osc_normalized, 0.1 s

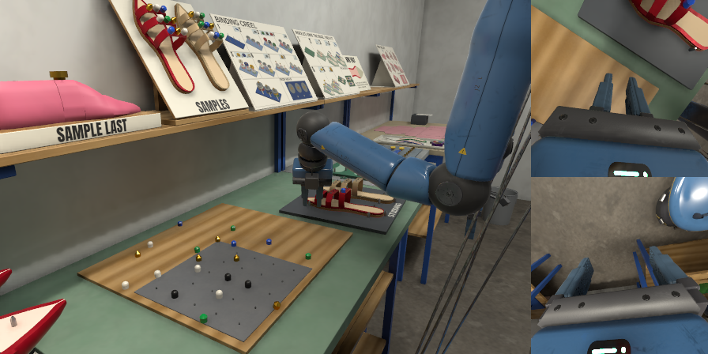R 102 -539 680, 0 0 -100, 0 100 0, 94. L 461 60 914, 16 -38 -91, -92 -39 0, 25. Base. Camera 82 894 1243, 51 -81 -28, -85 -53 0

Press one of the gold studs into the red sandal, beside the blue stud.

[0.000, 0.000, 0.000, 0.000, 0.000, 0.000, -1.00, -0.007, 0.150, -0.018, 0.029, 0.013, 0.090, 0.47, 0.000, 0.000, 0.000]
